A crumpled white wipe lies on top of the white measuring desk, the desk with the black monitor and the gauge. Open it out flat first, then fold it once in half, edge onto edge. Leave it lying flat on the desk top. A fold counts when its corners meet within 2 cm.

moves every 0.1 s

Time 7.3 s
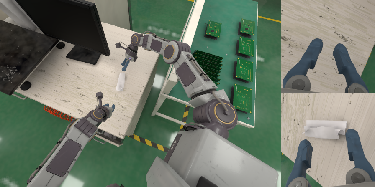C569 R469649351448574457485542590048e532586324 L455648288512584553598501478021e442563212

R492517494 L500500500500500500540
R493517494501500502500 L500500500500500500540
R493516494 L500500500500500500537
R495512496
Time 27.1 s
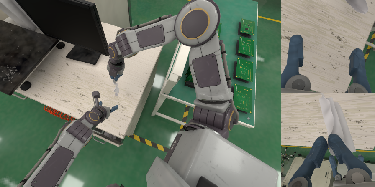C569 R462626319472595488593524472002e529542307 L455639287512582556597500478072e441557208

hold
hold
R500500492501493501500 L497501491500501500500
R499501484503486501500 L495501483499502500500
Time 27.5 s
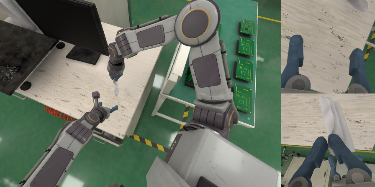C569 R462626318472595488594525475002e529542307 L454639285513582556597500477072e441557207

R498501477504480502500 L493501476498503500500
R498501474504478502500 L493501474497503501500
R498500475504477502500 L493501474497503501500
R499500475504477501500 L493502474497503501500
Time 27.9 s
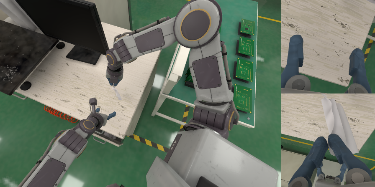C569 R461626310473595486596527500002e527540304 L452640277514584553597501474072e439554202

R499500475504477501500 L492502474497503501500
R498500475503477501500 L493502474497504501500
R498500475503477502500 L493502474497504500500
R499500475504477502500 L493502474497504500500
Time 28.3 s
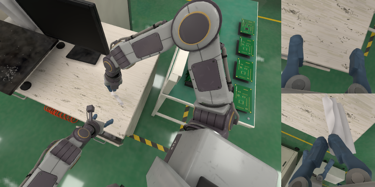C569 R461626302476595483592528526002e525538301 L449640269515585550595501470072e437552197

R498500475504478502500 L492502473497503501500
R498500475504478501500 L493502473497503501500
R498501475503478501500 L493502474497503501500e495497482
R499501475503477501500 L493501474497503501500
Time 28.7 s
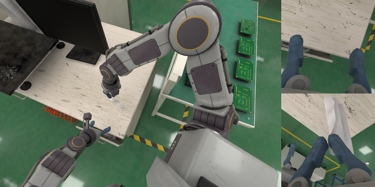C569 R460626294479596481582528550002e522536297 L447641260516587547594501467072e436550191

R499501475504477501500 L493501474497503501500
R499500475504477502500 L493502473497504501500
R499500475504477502500 L492502474497504501500
R498500475504477502500 L492502474
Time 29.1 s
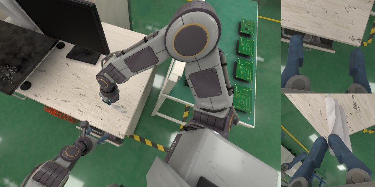C569 R460626285482596481566526571002e520535292 L444641251516589543593501463072e434549185

R498500475504478501500 L492502474497503500500
R498501474504478501500 L493502473497503500500
R499504473504478501500 L493501474497504501500
R500507471503477502500 L494502475497504501500
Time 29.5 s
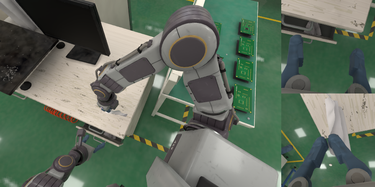C569 R459627277486597481545523586002e516534286 L442642243517590540591500460072e434548179

R500510469503477502500 L495503481
R500511467504477502500 L498505488
R500512467504477502500 L500505494
R500512470504478502500 L501505497
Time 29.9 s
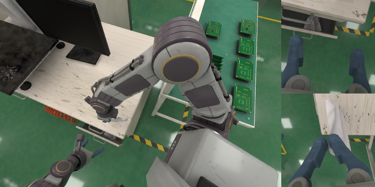C569 R459630267488598482524520595002e512534280 L441643239518591538591500458072e434548177

R499510486501484501500 L501506498
R498507506498491501500 L501506498
R496504523495496501500 L501506498
R496504531493499501500 L501505499
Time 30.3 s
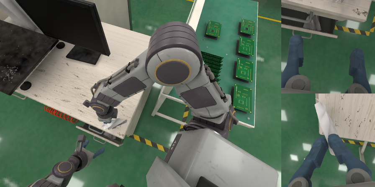C569 R458633268489597479509522597002e510536280 L441645238518591538591500458072e433549177

R496506533493500501500 L502505502
R497508534493500501500 L503505505
R497509535493500501500 L505504508
R497510534493500501500 L505504510
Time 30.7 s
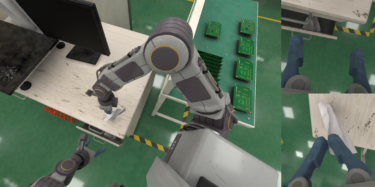C569 R457635279488595471509531595002e510540289 L442647239518591538591500458072e433550179

R497512533493500501500 L505504510
R497515532493501501500 L505504510
R497517531492501501500 L505504510
R497518530492501502500 L505504510
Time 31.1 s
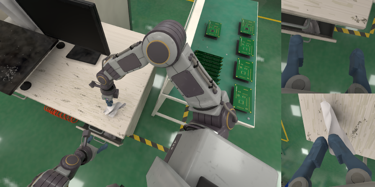C569 R456639288487592464509538592002e510547297 L444648242518591538591500458072e433551182

R497520529492500502500 L505504510
R497522528493500502500 L505504510
R497524525492500501500 L505504509
R498526523492500501500 L505504509
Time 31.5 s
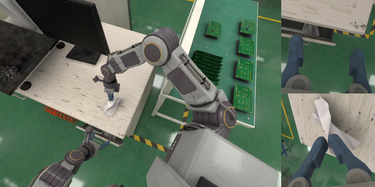C569 R455647298486588454508547588002e510557305 L446649246518591538591500458072e433552186

R498527521492501501500 L505504509
R499528519492501502500 L505505510
R499527515493501502500 L505505510
R499525511493500501500 L505504510
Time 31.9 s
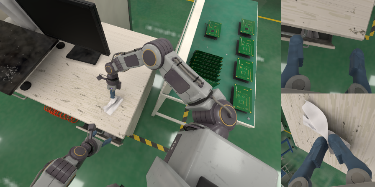C569 R454656304484583446507555583002e510570311 L447651249518591538591500458072e433553189

R499524508494500501500 L505504510
R499522506494500501500 L505504509
R500515505
R500508503 L502501504
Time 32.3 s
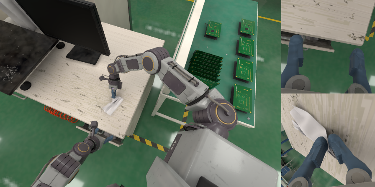C569 R454662306484579441507560580002e510581312 L449652252518591538591500458072e434554192

hold
hold
L500500500
hold
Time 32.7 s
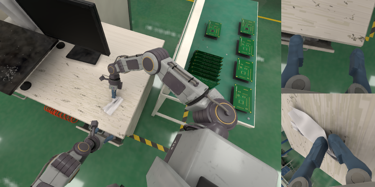C569 R454663306483579441507560580002e510582312 L449652252518591538591500458072e434555193

hold
hold
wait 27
L501502510500501500460
L502504520499502501460
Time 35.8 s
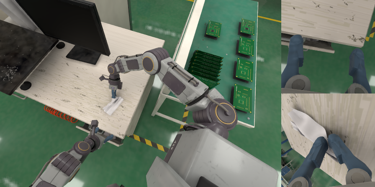C569 R454663306483579441507560580002e510582313 L449652253518591538590500457069e434555193

R500500500 L503505527499503501460
L503506530499503501460
L503506530499503501460
L502506530498503501460
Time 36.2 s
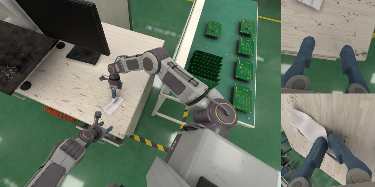C569 R454663306483579441507560580002e510582312 L450654263518592536589500454035e437558201

L502505531498504501466
L503505531
L503506531499503501500
L503506530499503501500
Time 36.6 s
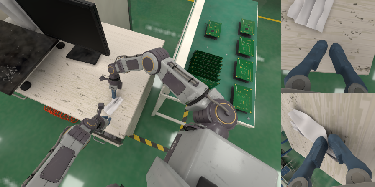C569 R454663306483579441507560580002e510582312 L451656273519592533587500451002e440562210

L502509527
L502512522500502500500
L501515516500501500500
L501516511
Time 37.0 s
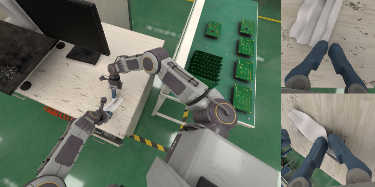C569 R454663306483579441507560580002e510582312 L451660280519593532586500449002e444568216

L500516507
L500514503
L500510501
hold
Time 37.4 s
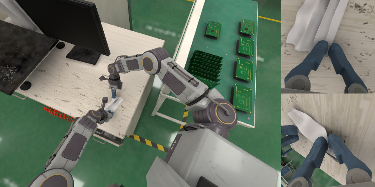C569 R454663306483579441507560580002e510582312 L452665281519593532586500449002e445572218

hold
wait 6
L500501500
hold
hold
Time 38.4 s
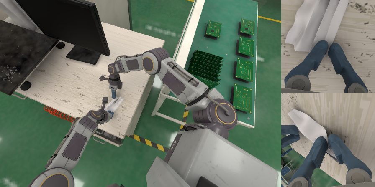C569 R454663306483579441507560580002e510582312 L452665281519593532586500449002e445572218

hold
hold
hold
L500501500
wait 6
L500501500
hold
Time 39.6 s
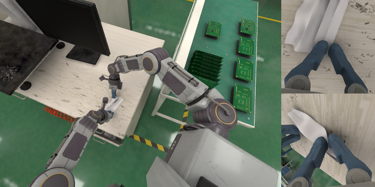C569 R454663306483579441507560580002e510582312 L452665281519593532586500449002e445573218

hold
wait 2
L500501500
hold
hold
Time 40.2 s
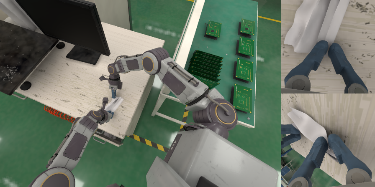C569 R454663306483579441507560580002e510582312 L452666281519593532586500449002e445573218

hold
L500501500
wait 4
L500501500
hold
L500502500
hold
hold
hold
L500501500
hold
hold
hold
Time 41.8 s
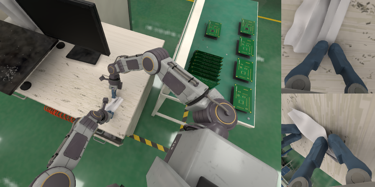C569 R454663306483579441507560580002e510582312 L452666281519593532586500449001e445573218

R497500503499502500500
R494499507499504500500
R492499509499505500500 L500500500
R491499510500505500500
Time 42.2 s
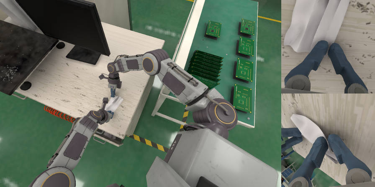C569 R452663308481579441510561579002e511584313 L452666281519593532586500449002e445573218

R491499510500505500500 L500501500
R490499510499505500500
R491500509499505500500
R493501509499505500500
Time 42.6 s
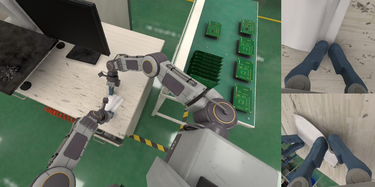C569 R449662311478578442514562577002e510587312 L452666281519593532586500449001e445573218

R494502508500506500500
R494503508500506500500
R495503508500505500500
R495503507499505500500
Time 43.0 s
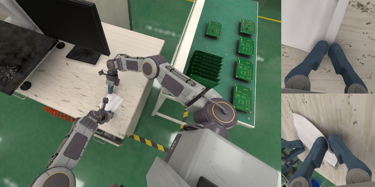C569 R448663314475578443519562576002e510590312 L452666281519593532586500449001e445573218

R496502505
hold
hold
hold
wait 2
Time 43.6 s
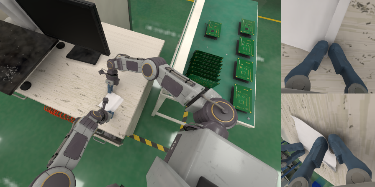C569 R447664315473578443521562575002e510593312 L452666281519593532586500449001e445573218

L500494499
L499488497500500500540
L498485495501500499540
L497486493502501499540
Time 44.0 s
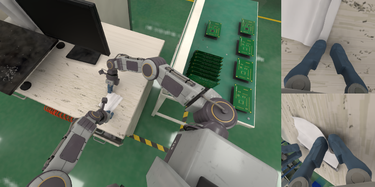C569 R447664315473578443521562575002e510593312 L451663280519592533586500449011e444571217

L496490491504501497540
L496493489506502496540
L495495487507502496536
R500500500 L494495486508502496500
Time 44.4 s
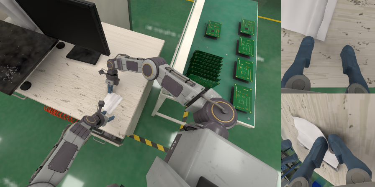C569 R447664315473578443521562575002e510593312 L450660277524589538585500447046e440568212

L494496486507502496500
L495496487507502495500
L497497491
hold
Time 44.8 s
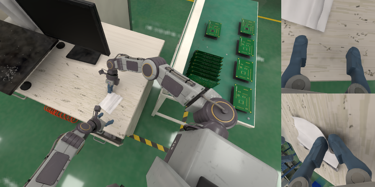C569 R447664315473578443521562575002e510593312 L448659273528585544584500446060e436568206

hold
L500500500
hold
hold
L505501509498501502472
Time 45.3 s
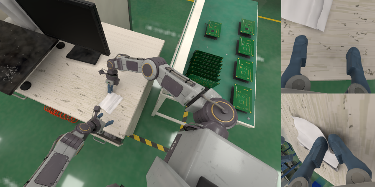C569 R447664315473578443521562575002e510593312 L448659273529585544584500446060e435568206

L509501519496501503500
L513501526494502504500
L515501529493502505500
L515501529493502505500
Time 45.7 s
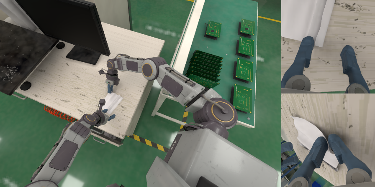C569 R447664315473578443521562575002e510593311 L452660281526589538583500444038e441569213

L515501529493502505500
L515501529493502505500
L515502528494503505500
L514505524495502504500
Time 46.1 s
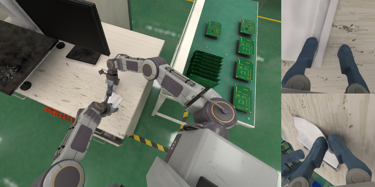C569 R447664315473578443521562575002e510592312 L457660290522593530581500441032e450572222

L512508520
L508512513
L505513508499500501500
L502513504
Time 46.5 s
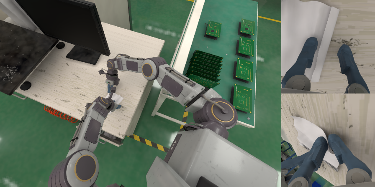C569 R447664315473578443521562575002e510592312 L460664294520594527581500441032e456577227

L501511501
L500508500
hold
hold
hold
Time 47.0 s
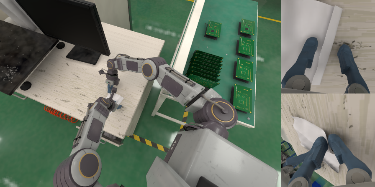C569 R447664315473578443521562575002e510593312 L460666295520594528581500441032e457580228

hold
L500501500
hold
L500500500
L501499499
L502499498
L503499496
L504499494
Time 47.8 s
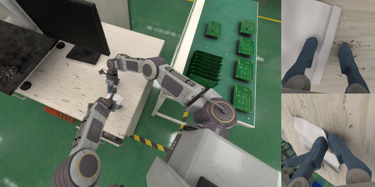C569 R447664315473578443521562575002e510592312 L460666294520594527581500441032e457579228

L505500493
L505500493
L505500493
L505500493
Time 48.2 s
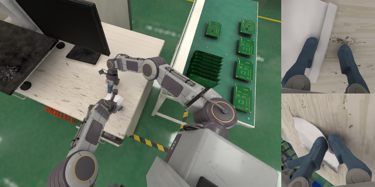C569 R447664315473578443521562575002e510593312 L462666292520594527581500441032e456577227

L505500494
hold
L502500498
hold
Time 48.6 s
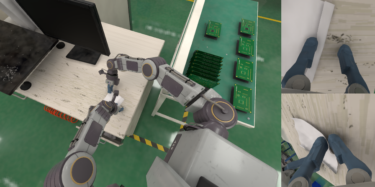C569 R447664315473578443521562575002e510593312 L463666290520594527581500441032e455575226

L500500499
hold
hold
L501498499
L502497498
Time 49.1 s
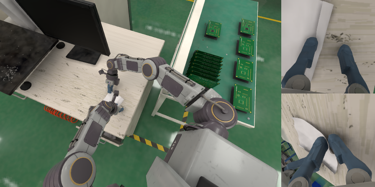C569 R447664315473578443521562575002e510593312 L463665290520594527581500441032e455575226

L503496497
L504496496
L504497496
L504497496
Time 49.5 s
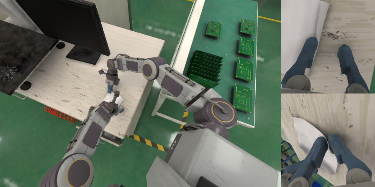C569 R447664315473578443521562575002e510593312 L464664289520594527581500441032e455573226

L505498496
L505498496
hold
hold
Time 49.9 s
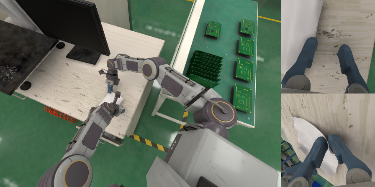C569 R447664315473578443521562575002e510593312 L466664288520594527581500441032e454572225

hold
hold
L500503500e496505498
L500505500e495508498
L498505499e494507497
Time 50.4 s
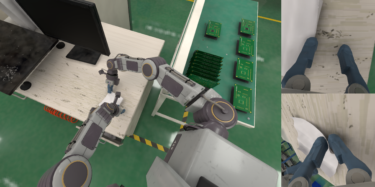C569 R447664315473578443521562575002e510592312 L466664288520594527581500441032e454573225

L497504497e494505497
L495503496e493502495
R500500500 L493502494
L492501493
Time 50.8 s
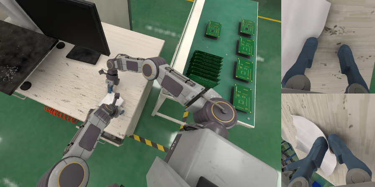C569 R447664315473578443521562575002e510593312 L464665286520594527581500441032e452574224

L492500492
L493500492
L493500492
L493500492
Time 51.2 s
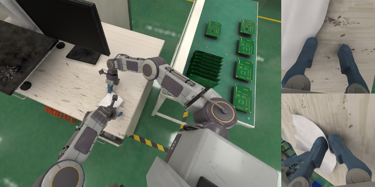C569 R447664315473578443521562575002e510593312 L462665284520594528581500441032e449573222

L493500491
L493500491
L493500491
hold
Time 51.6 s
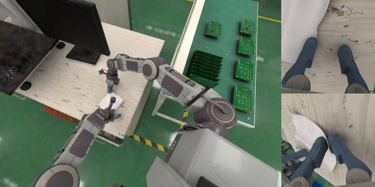C569 R447664315473578443521562575002e510593312 L459665281520594527581500441032e447572220

L497500497
hold
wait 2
L502500498
L504498497
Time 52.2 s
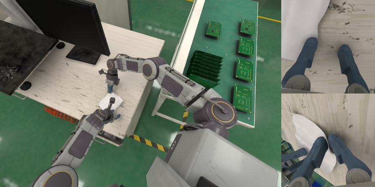C569 R447664315473578443521562575002e510593312 L459665280520594527581500441032e447572220

L504493497
L503487500
L503485507503501498500
L506486515505501496500
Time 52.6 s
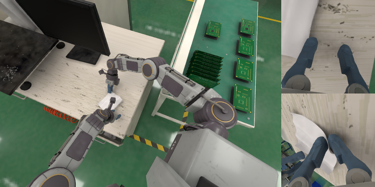C569 R447664315473578443521562575002e510593312 L460662280520594528580500441032e447569219

L508489523508501494500
L510491528509501493500
L512493530511502492500
L512494529511502493500
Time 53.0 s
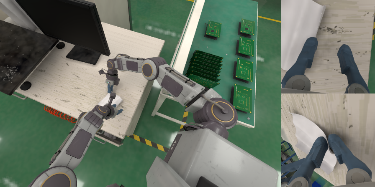C569 R447664315473578443521562575002e510593312 L463659288528589536580500439032e447572220

L508495521508501495500
hold
hold
hold
